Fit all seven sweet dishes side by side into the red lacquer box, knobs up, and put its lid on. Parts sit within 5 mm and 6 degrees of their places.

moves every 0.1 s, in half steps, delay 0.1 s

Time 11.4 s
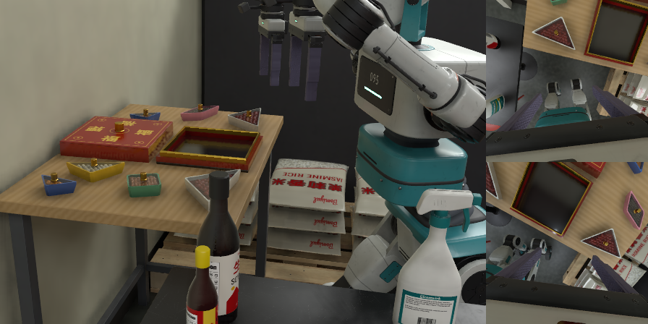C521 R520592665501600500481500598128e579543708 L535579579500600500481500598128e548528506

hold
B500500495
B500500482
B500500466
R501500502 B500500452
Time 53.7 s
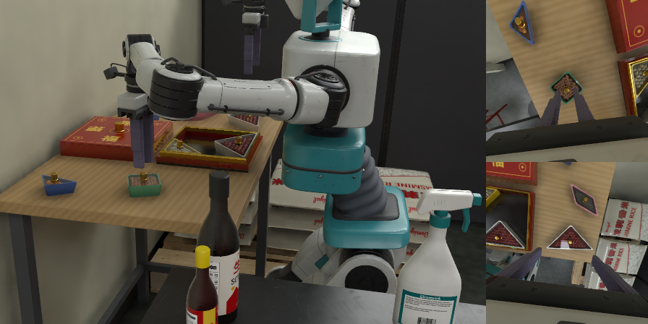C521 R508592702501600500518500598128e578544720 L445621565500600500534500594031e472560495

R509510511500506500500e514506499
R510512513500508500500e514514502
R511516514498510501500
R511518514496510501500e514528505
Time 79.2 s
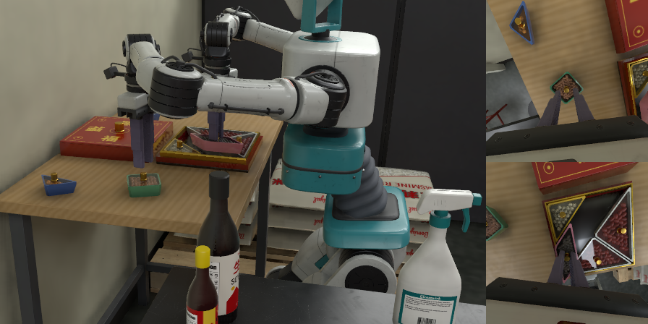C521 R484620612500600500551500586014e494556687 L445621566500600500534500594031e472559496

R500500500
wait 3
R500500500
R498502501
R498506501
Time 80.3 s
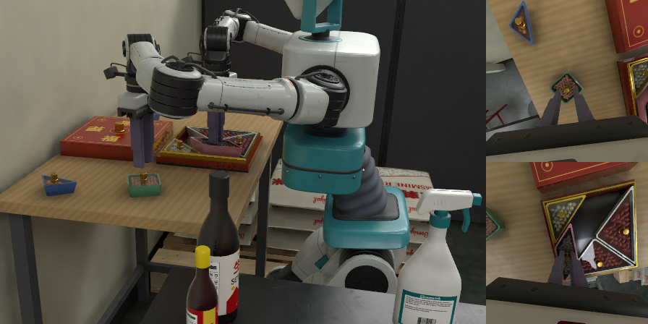C521 R484623613500600500551500586014e494557687 L445621566500600500534500594031e472559496

R500510500
R500510500
R500510500
R500510500
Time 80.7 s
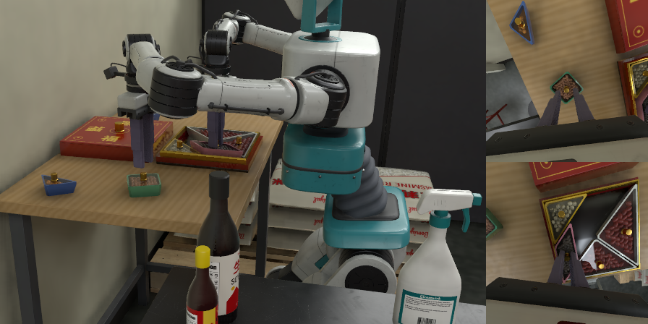C521 R484625613500600500551500586014e494559687 L445621566500600500534500594031e472559496

R500510500
R499510498
R499508498
R500506500
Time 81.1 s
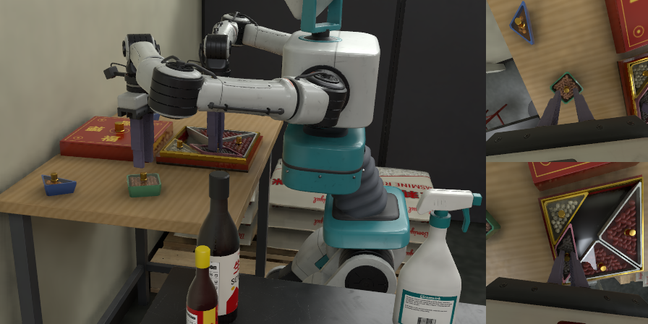C521 R484628613500600500551500586014e494560687 L445621566500600500534500594031e472559496

R500504500
R500504500
hold
R500502500
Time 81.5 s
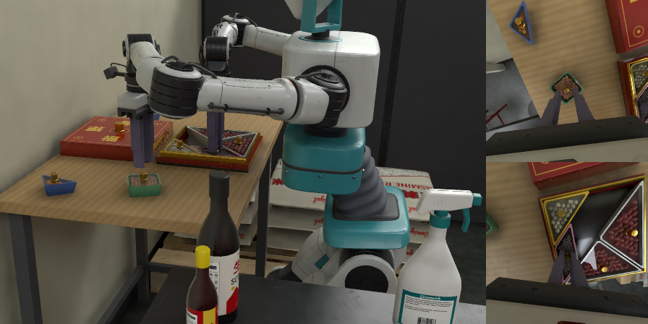C521 R484629613500600500551500586014e494561687 L445621566500600500534500594031e472559496

hold
R500500500
hold
hold
hold
R500500500500500500514
R500500500500500500512
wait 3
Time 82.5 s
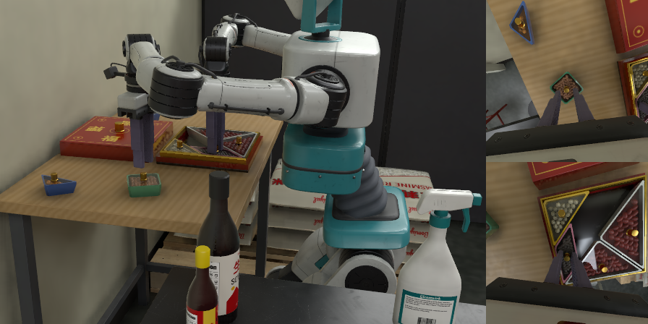C521 R484629613500600500551500586026e494561687 L445621566500600500534500594031e472559496

hold
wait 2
R500490500
R500478500e503482500
R500462500e504474499
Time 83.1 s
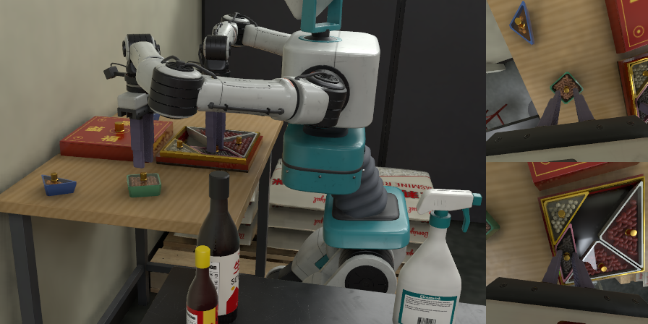C521 R484628613500600500551500586026e494560687 L445621566500600500534500594031e472559496

R496454505e508474504
R482460526
R465472550
R458484563
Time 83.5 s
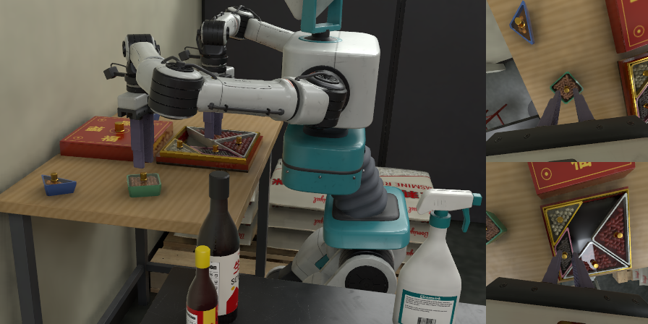C521 R482619615500600500551500586026e496555689 L445621565500600500534500594031e472560496

R456494567500500500503
R456498567501500502500
R456498570
R454498568
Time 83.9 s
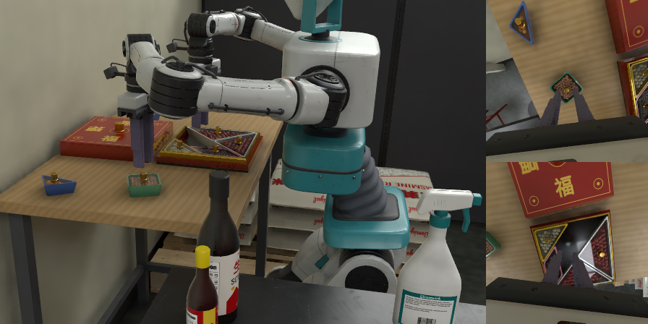C521 R471617632500600500551500586026e502557698 L445621566500600500534500594031e472560496

R453498567501500502500
R453498567502500503500
R453500567
R454502564e513502513
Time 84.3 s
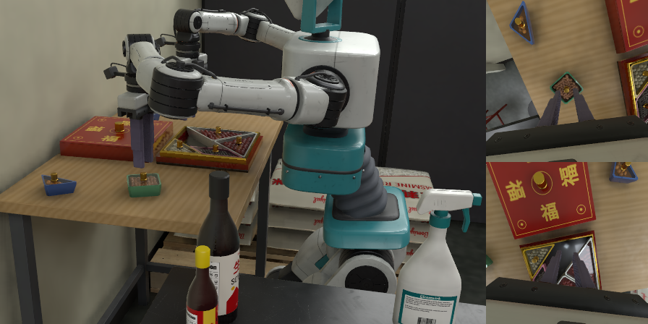C521 R461616647499600500550500586029e507559705 L445621566500600500534500594031e472560496

R454502564e510500510
R455498566502500503500e509500508
R456498567502502503503e509502508
R456498567e508502507
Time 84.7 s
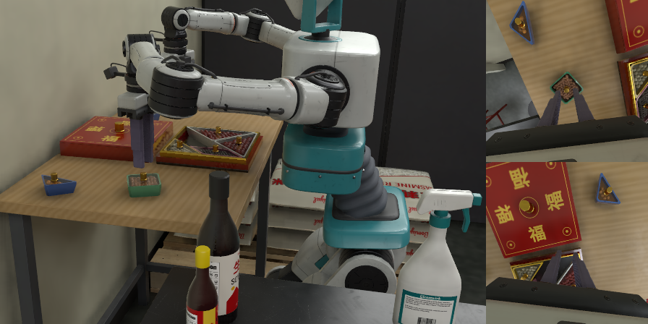C521 R450616661498600501551500586029e510560707 L445621566500600500534500594031e472559496

R456500567501500502500e501502502
R456500567e500502500
R456498567502500503500
R458500566
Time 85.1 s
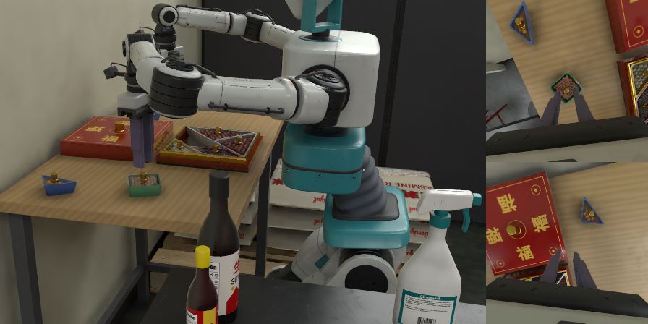C521 R441616677498600501551500586032e510561708 L445621566500600500534500594031e472559496

R458502566
R456502564
R455502563
R457502556502500503500
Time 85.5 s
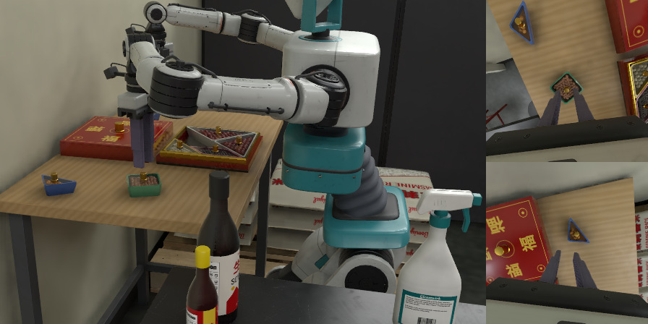C521 R431617691497600501551500586032e507561705 L445621566500600500534500594031e472559496

R463502547
R475510532
R486518518
R495520509
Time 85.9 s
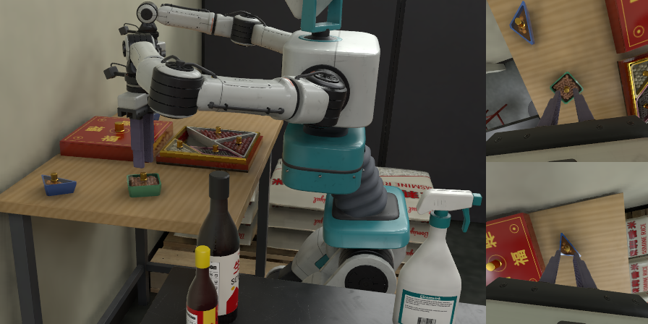C521 R425618700496600502551500586032e502562700 L445621566500600500534500594031e472559496

R498516504
hold
R500502500
hold
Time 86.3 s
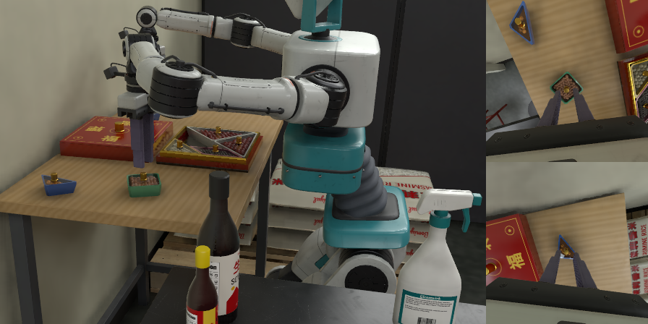C521 R424621701496600502551500586032e502563700 L445621566500600500534500594031e472559496

hold
L500506500
L500512500
L500516500
L500520500500502500500
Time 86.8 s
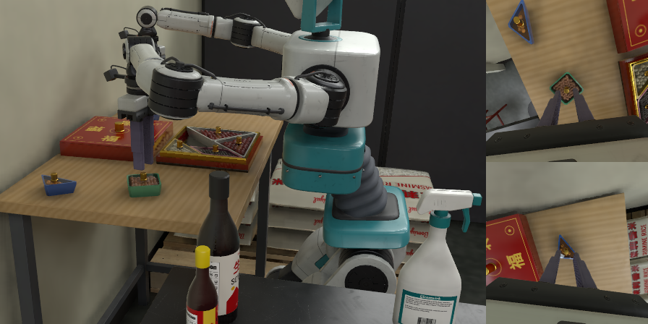C521 R424621701496600502551500586032e502563700 L445623566500600500534500594031e472560496

L500522500
L499520498
L499518498
L500516500
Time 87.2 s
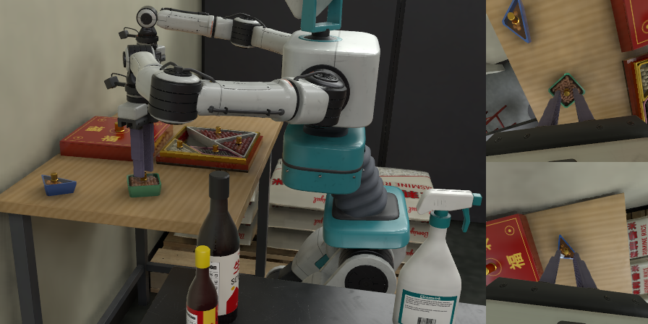C521 R424621701496600502551500586032e502563700 L444627565500600500535500594031e471562495

L500512500
L499508498
L499506498
L500504500
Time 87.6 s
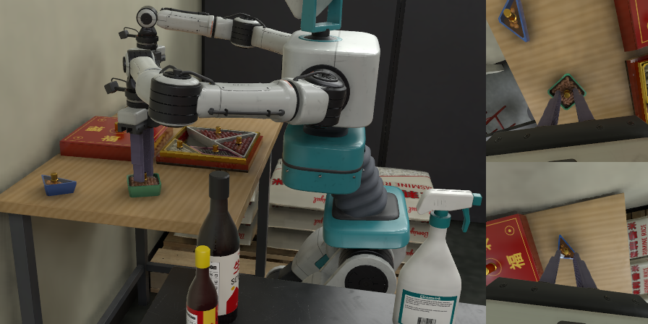C521 R424621701496600502551500586032e502563700 L444630565500600500535500594031e471563495

hold
hold
L502500499498500501469
hold
hold
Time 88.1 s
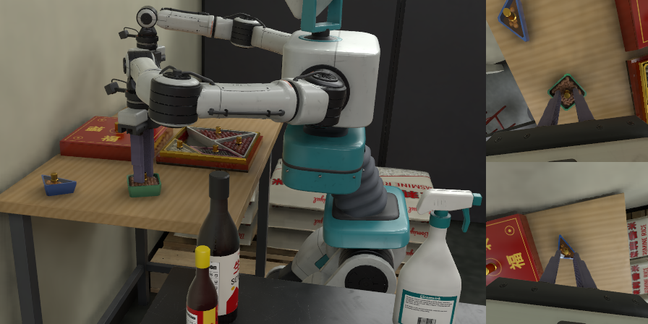C521 R424621701496600502551500586032e502563700 L444630565500600500534500594031e471563495

hold
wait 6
L500498500
L500496500
L498494501
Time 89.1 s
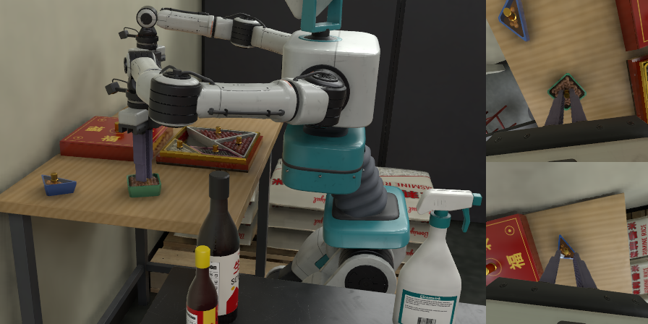C521 R424621701496600502551500586032e502563700 L445630565499600499535501594014e471563495

L498492501
L500488500
L500482500
L500476500
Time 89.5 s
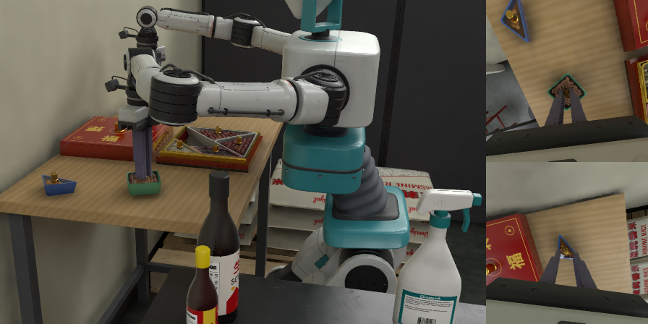C521 R424621701496600502551500586032e502563700 L444628565499600499535501594014e471563495

L500472500
L501468502
L501464502
L502460506
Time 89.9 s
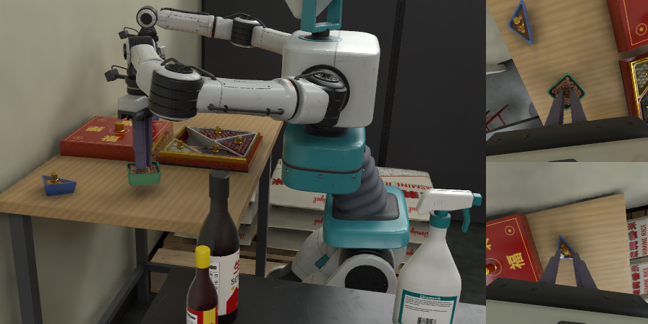C521 R424621701496600502551500586032e502563700 L445621565499600499535501594014e472560496

L505458516500498500500
L509466528500496500500
L512478539499494498500
L512484541500494500500
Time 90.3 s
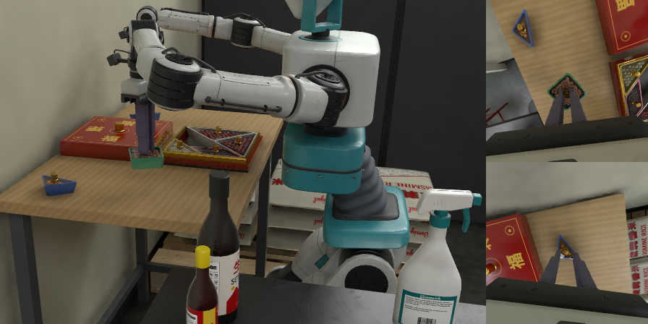C521 R424621701496600502551500586032e502563700 L446614570499600499533501595014e471557499

L513486543500494500500e492482532
L514490545502494499500
L514494545502494499500
L516494546501494502500
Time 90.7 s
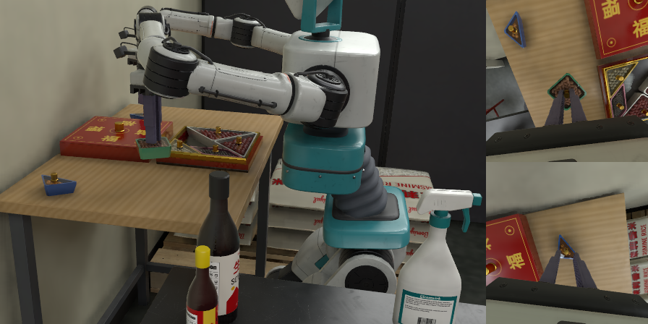C521 R424621701496600502551500586032e502564700 L449611580500600499528501596014e468553507

L517492548501494502500
L517494548500492500500
L514496547500492500500
L514496547500492500500
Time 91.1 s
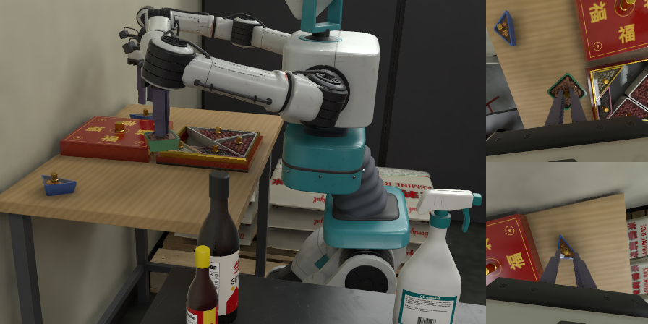C521 R424621701496600502551500586032e502563700 L453610590500600499522501597014e466552516

L516498546503492500500
L516500546503492500500
L514500545500492500500
L514500545500492500500
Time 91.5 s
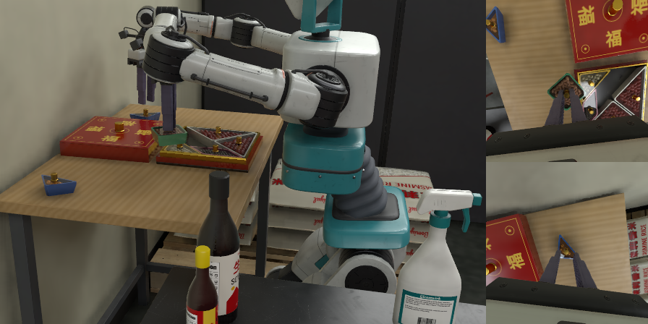C521 R424621701496600502551500586032e502563700 L456610601500600500516500599014e465551525

L516500546500492500500
L516500546500492500500e504490545
L516500546501494502500
L516502546501494502500
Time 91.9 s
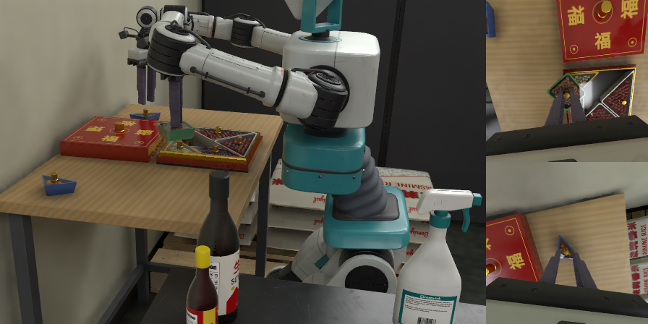C521 R424621701496600502551500586032e502564700 L459610611500600499510501599014e465549536

L514502545500492500500
L514502545502492499500
L517504548502494499500
L517504548500494500500
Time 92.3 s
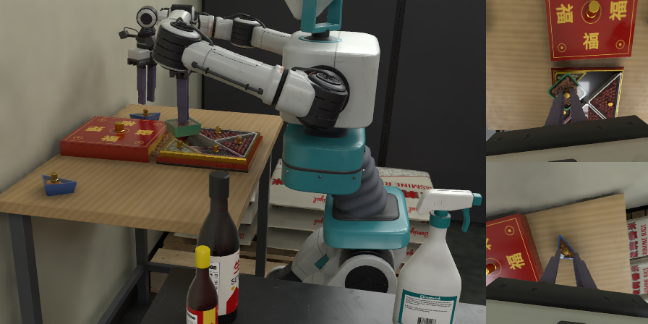C521 R424621701496600502551500586032e502564700 L463610621500600500504500600014e467549545

L516502546501494502500
L514504545501496502500
L513506543500496500500
L511512537500496500500
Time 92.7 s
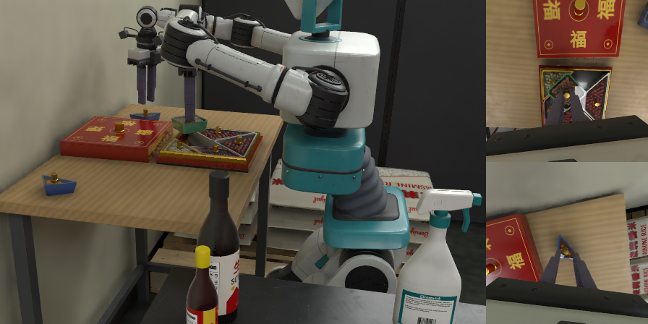C521 R424621701496600502551500586032e502564700 L466611630500600499501501600014e469550556

L511516530
L505522516
L502524506
L500520500
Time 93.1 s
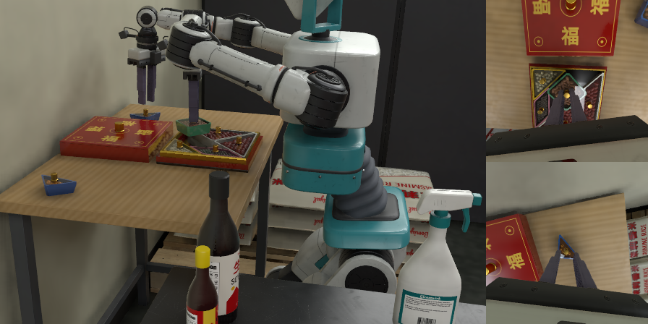C521 R424621701496600502551500586032e502564700 L468616637500600499499501600014e471552562

L499514498
L500510500
L500508500500498500500
hold
